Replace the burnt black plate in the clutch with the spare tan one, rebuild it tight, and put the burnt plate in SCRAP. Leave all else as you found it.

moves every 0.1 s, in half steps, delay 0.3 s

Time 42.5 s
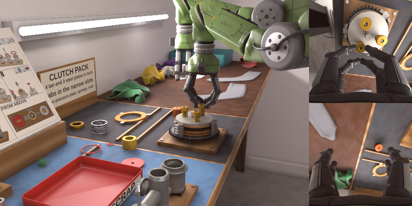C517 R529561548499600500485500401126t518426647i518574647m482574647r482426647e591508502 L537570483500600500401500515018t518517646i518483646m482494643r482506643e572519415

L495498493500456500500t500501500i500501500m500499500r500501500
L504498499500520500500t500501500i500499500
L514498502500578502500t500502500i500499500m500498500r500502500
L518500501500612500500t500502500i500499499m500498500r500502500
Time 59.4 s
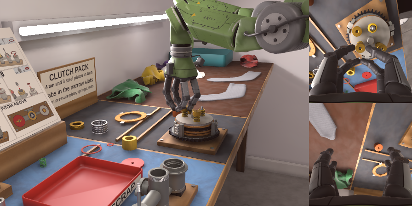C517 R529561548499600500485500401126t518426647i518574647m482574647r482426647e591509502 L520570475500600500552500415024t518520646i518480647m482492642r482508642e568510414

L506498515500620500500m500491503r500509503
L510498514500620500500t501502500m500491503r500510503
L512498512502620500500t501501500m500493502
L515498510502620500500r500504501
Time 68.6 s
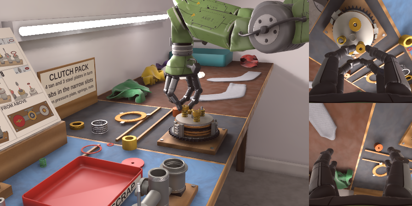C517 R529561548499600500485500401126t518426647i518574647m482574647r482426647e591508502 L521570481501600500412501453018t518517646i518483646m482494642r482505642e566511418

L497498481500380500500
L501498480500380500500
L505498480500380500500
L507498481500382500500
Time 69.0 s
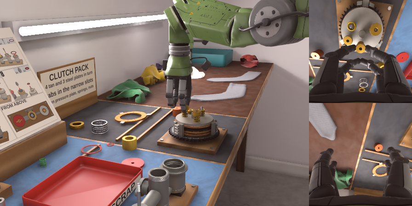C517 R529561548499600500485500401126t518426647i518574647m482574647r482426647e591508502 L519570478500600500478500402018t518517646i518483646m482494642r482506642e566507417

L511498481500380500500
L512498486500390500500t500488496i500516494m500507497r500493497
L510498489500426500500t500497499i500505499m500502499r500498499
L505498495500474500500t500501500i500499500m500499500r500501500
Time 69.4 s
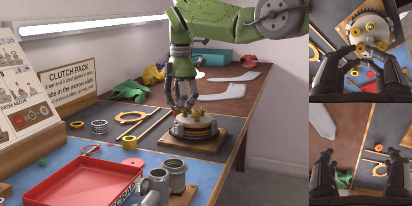C517 R529561548499600500485500401126t518426647i518574647m482574647r482426647e591508502 L520570475500600500559500420018t518516646i518483646m482494642r482506642e567503414

L496498501500538500500t500501500i500499500m500499500r500501500
L491498507500590500500t500502500i500499500m500498500r500502500
L490498511500616500500t500502500i500499500m500498500r500502500
L492500513500620500500t500503499i500498499m500497500r500503500
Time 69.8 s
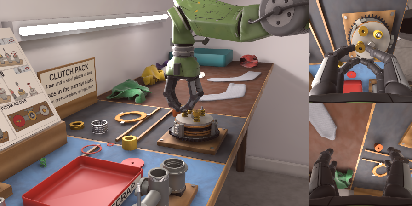C517 R529561548499600500485500401126t518426647i518574647m482574647r482426647e591508502 L521570473500600500586500449021t518518647i518481647m482493643r482507642e569502412

L498500516500620500500t500502499i500498499
L502498516500620500500t500501500i500499500m500492502r500508502
L506498517500620500500m500491503r500509503
L508498515500620500500m500491503r500509503
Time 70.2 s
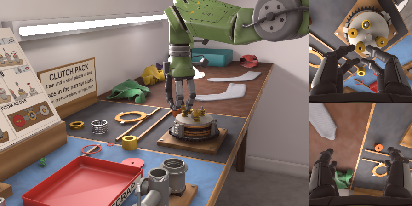C517 R529561548499600500485500401126t518426647i518574647m482574647r482426647e591508502 L519570476500600500523500403026t518521646i518479646m482490643r482510642e567504415

L510498514502620500500m500494502r500506502
L513498510502620500500
L517500507500620500500m500498501r500502501
L520500503500620500500t500497500i500503500m500502500r500498500
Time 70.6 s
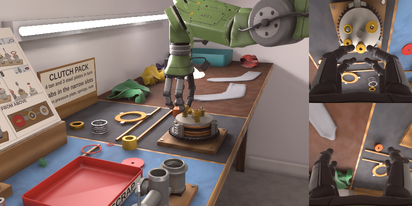C517 R529561548499600500485500401126t518426647i518574647m482574647r482426647e591508502 L520570480500600499441500419027t518522646i518478646m482481646r482519645e566507418

L520500501500620500500t500496500i500504500m500504500r500496500
L519498497500610500500t500496500i500504500
L513498496500574500500t500501500i500505500m500504500r500496500
L507500495500536500500t500497499i500504499m500503499r500497499
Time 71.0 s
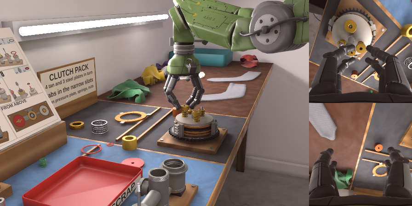C517 R529561548499600500485500401126t518426647i518574647m482574647r482426647e591508502 L523570482500600500400500493024t518520646i518480646m482480646r482520646e567511418

L502500498500512500500t500490497i500512496m500511496r500489496
Lt500485494i500520491m500518492r500482492
L500498498t500484494i500522490m500518492r500482492
Lt500484494i500524490m500513495
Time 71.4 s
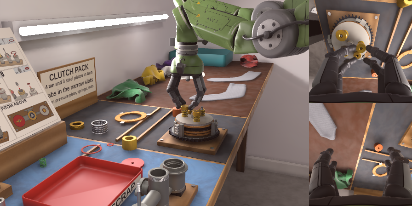C517 R529561548499600500485500401126t518426647i518574647m482574647r482426647e591508502 L525570481500600500407500538020t518519646i518483646m482485646r482515646e568513417

L500498498500488500500m500511495
L494498499500448500500
L488498500500406500500i500523490r500489495
L484498498500384500500
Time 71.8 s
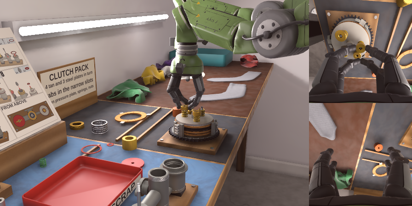C517 R529561548499600500485500401126t518426647i518574647m482574647r482426647e591508502 L525570481500600499407500536017t518517646i518484646m482495642r482506642e568513417

L483498493500380500500
L485498490500380500500
L488498486500380502500
L490498482500382502500
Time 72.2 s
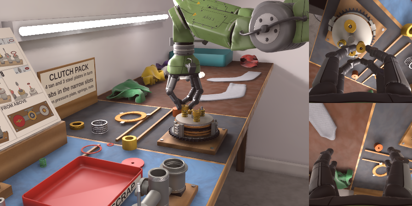C517 R529561548499600500485500401126t518426647i518574647m482574647r482426647e591508502 L522570482501600500404500473017t518517646i518484646m482495642r482506642e566510418

L493498481500380500500e501492490
L497498479500380500500e502500488
L501498478500380500500e506510487
Re498500502 L505498479500382500500e508514485
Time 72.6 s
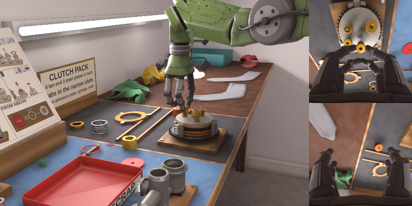C517 R529561548499600500485500401126t518426647i518574647m482574647r482426647e591508502 L520570479500600500458500409017t518517646i518484646m482495642r482506642e566507418

L509498479500380500500e508510485
L513498482500380500500
L514498486500390500500t501489496i500516494m500507497r500493497
L512498490500426500500t500497499i500505499m500502499r500498499
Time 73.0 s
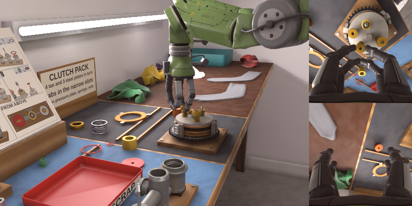C517 R529561548499600500485500401126t518426647i518574647m482574647r482426647e591509502 L519570475500600500541500409017t518517646i518483647m482495642r482506642e567508415

L505498495500474500500t500501500i500499500m500499500r500501500
L496500501500540500500t500501500m500499500r500501500
L491500507500592500500t500502500i500499500m500498500r500502500
L490500513500616500500t500503500i500499500m500498500r500502500
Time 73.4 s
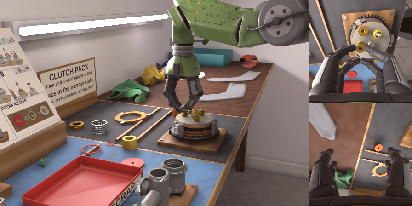C517 R529561548499600500485500401126t518426647i518574647m482574647r482426647e591508502 L521570473500600500588500452019t518517647i518482647m482494643r482507643e569506412

L492498515500620500500t500505500i500497499m500492501r500507501
L496498516500620500500t500503500m500490503r500510503
L502498516500620500500t500501500i500499500m500490503r500510503
L506498515500620500500m500493502r500507502
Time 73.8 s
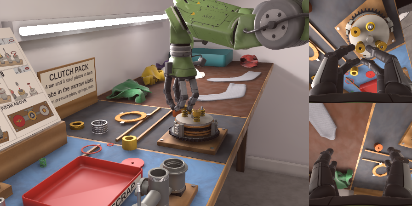C517 R529561548499600500485500401126t518426647i518574647m482574647r482426647e591508502 L519570475500600500543500410025t518520647i518479647m482491643r482509643e567508414

L508498513500620500500m500495501r500504501
L510500514502620500500r500503501
L512500512502620500500
L517498508500618500500
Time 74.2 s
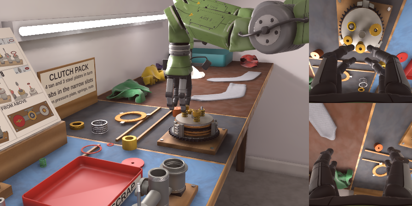C517 R529561548499600500485500401126t518426647i518574647m482574647r482426647e591508502 L520570479500600500459500409028t518522647i518478647m482481646r482519646e566511417

L520498503500618500500t500496500i500504500m500502501r500497501
L520498499500620500500t500494500i500506500m500504501r500495500
L519500497500610500500i500506500r500495500
L513500496500574500500t500499499i500502499r500498499
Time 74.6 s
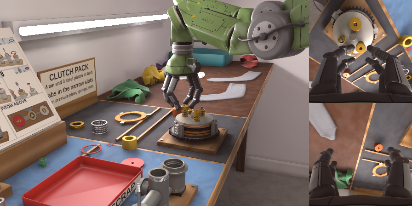C517 R529561548499600500485500401126t518426647i518574647m482574647r482426647e591508502 L522570482500600500404500471028t518522647i518478647m482479646r482521647e566514419

L505500497500526500500t500492497i500510496m500509497r500491497
L496500499500460500500t500486494i500519492m500517492r500483493
L488498500500408500500t500482493i500524490m500521490r500479491
L484498500500384500500i500523490m500514493r500486493
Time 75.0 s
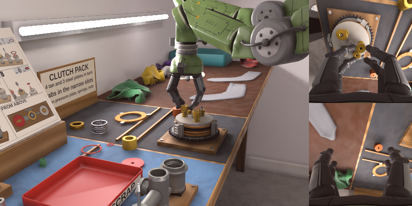C517 R529561548499600500485500401126t518426647i518574647m482574647r482426647e591508502 L525570481500600500406500535022t518519647i518482647m482483647r482517646e567517418

L484496496502380500500t500483493i500524490r500489495
L485496492502380500500
L486496488500380500500
L488496486500380500500
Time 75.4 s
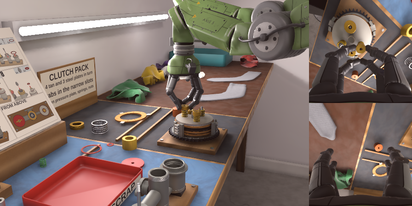C517 R529561548499600500485500401126t518426647i518574647m482574647r482426647e591508502 L522570481500600499404500473019t518517646i518483646m482494642r482505642e566514418

L490496482500380502500
L495496481500382500500
L499496480500380500500
L503498480500380500500
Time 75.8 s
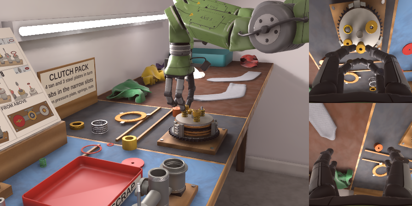C517 R529561548499600500485500401126t518426647i518574647m482574647r482426647e591508502 L520570479500600500458500409018t518517646i518483647m482494642r482505642e566510417

L505498479500380500500
L509496481500380500500
L512496484498390500500t500488496i500517493m500508497r500492497
L510498487500426500500t500497499i500506498m500502499r500498499
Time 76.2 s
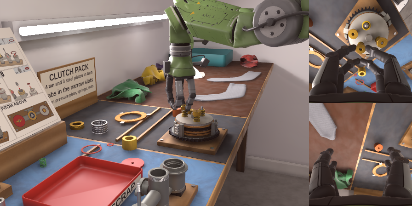C517 R529561548499600500485500401126t518426647i518574647m482574647r482426647e591508502 L520570476500600501541500409018t518517646i518483647m482494642r482505642e567507415

L505500491500464500500t500501500i500499500m500499500r500501500
L503498494500488500500t500501500m500499500r500501500
Lt500502500i500499500m500498500r500502500
Lt500502500i500499500m500498500r500502500
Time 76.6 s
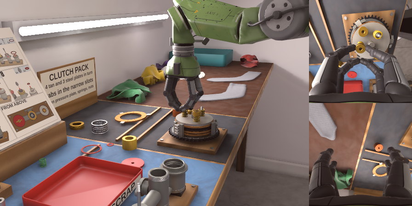C517 R529561548499600500485500401126t518426647i518574647m482574647r482426647e591508502 L521570474500600501588500453020t518518647i518482647m482493643r482506643e569504412

Lt500503500i500497500m500497500r500503500
Lt500501499i500497499
L498500502500534500500i500498499m500496500r500504500
L491500505500580500500m500493502r500508502
L488498510500610500500i500501500m500492503r500509503
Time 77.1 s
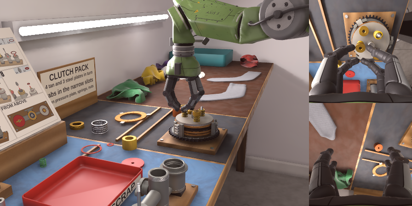C517 R529561548499600500485500401126t518426647i518574647m482574647r482426647e591508502 L522569473500600500589500455028t518522647i518478647m482489643r482509643e569503412

L490500513500618500500t500501501i500501500m500493503r500508503
L496498516500620500500m500495502r500506502
L500498516500620500500
L504498517502620500500m500498501
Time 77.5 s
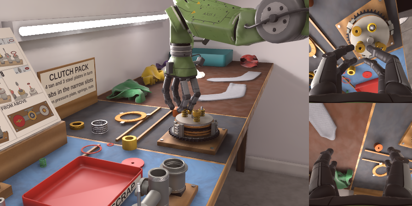C517 R529561548499600500485500401126t518426647i518574647m482574647r482426647e591508502 L520570475500600500551500414028t518521646i518478646m482483645r482517645e568505414

L506500515500620500500
L510500514500620500500
L512498512500620500500
L517498507500620500500
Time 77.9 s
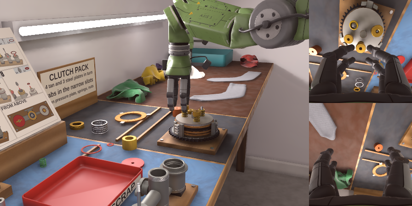C517 R529561548499600500485500401126t518426647i518574647m482574647r482426647e591509502 L519570479500600500467500406028t518522647i518478646m482479647r482521646e566508417

L518498505502620500500t500498500m500501500r500499500
L520500501502620500500t500494500i500504500m500505500r500495500
L518500499500618500500
L515498496500588500500t500497500i500504500m500505500r500495500
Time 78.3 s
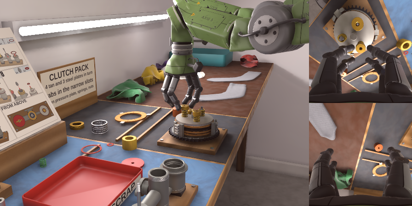C517 R529561548499600500485500401126t518426647i518574647m482574647r482426647e591508502 L522569481500600500407500464028t518522647i518478646m482478647r482521647e566511418

L508498497500548500500t500500499i500504500m500504500r500496500
L500498498500486500500t500494498i500505498m500506498r500495498
L490498501500426500500t500487496i500514495m500513495r500487495
L484496498500390500500t500482493i500521491m500520490r500481491
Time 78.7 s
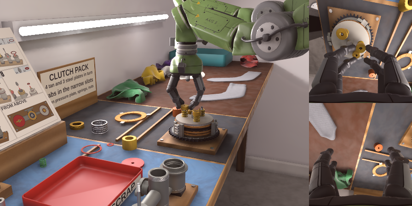C517 R529561548499600500485500401126t518426647i518574647m482574647r482426647e591508502 L525570481500600500406500533021t518519647i518481647m482484647r482516647e567514418

L484496496500380500500t500482493i500522491r500484492
L485498492500380500500
L486496488500380500500i500521491m500511495r500489495
L490496484500380500500t501484494i500520492m500510496r500490496
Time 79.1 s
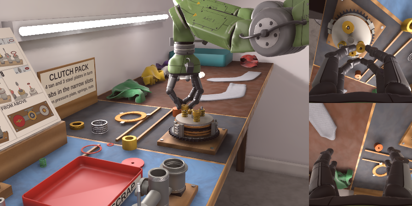C517 R529561548499600500485500401126t518426647i518574647m482574647r482426647e591508502 L523569482500600500402500481018t518517647i518483646m482494642r482506643e567512418

L492496483500380502500t501485494i500519492m500509496r500491496
L497496481500380502500t501486494i500518493m500508497r500493497
L499496480500380500500t500488495i500516494m500506498r500495498
L503496480500380500500t500489496i500514495m500504499r500496499
